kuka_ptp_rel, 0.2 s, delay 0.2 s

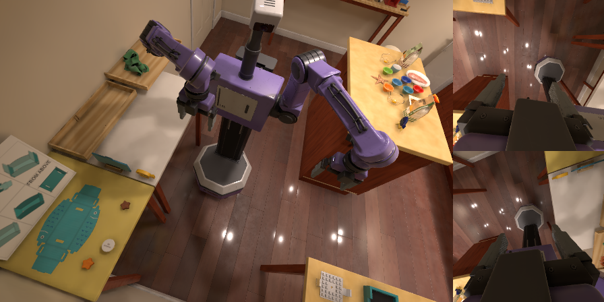R joints 146 18 73 76 91 134 -172, 420 -53 1308, 0 0 -100, 0 -100 0, 94. L joints 170 -11 -43 91 49 -107 -8, 395 435 1262, 0 0 -100, 0 -100 0, 94. Torso joints 755. Base. Camera 802 141 1865, -49 -9 -86, -39 91 13

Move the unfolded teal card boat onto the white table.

R: PTP_REL {A1 0.10, A2 0.15, A3 0.08, A4 0.23, A5 0.03, A6 -0.02, A7 0.13}
L: PTP_REL {A1 0.18, A2 -0.12, A3 -0.03, A4 0.18, A5 -0.02, A6 0.00, A7 -0.05}
SET_base({forward 55.8, left -0.1, turn_left -0.15})
